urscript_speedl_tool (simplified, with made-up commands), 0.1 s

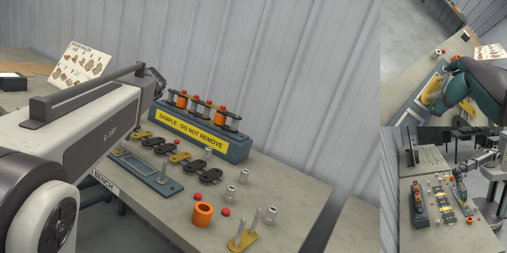R -180 378 841, 1 100 0, -85 1 53, 93, tips 15 -10 122, 21 103 119, 4 106 123, -13 105 120, -28 101 99. Base. Camera 1311, 7 35 94, 98 -21 0

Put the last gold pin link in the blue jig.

speedl(in_tool([0.000, 0.000, -0.104, 0.00, 0.00, 0.00]), a=5)
rq_move(0)
set_thumb([0.000, 0.000, 0.000])
set_index([0.000, 0.000, 0.000])
set_middle([0.000, 0.000, 0.000])
set_ring([0.000, 0.000, 0.000])
set_little([0.000, 0.000, 0.000])
set_base([0.000, 0.000, 0.00])
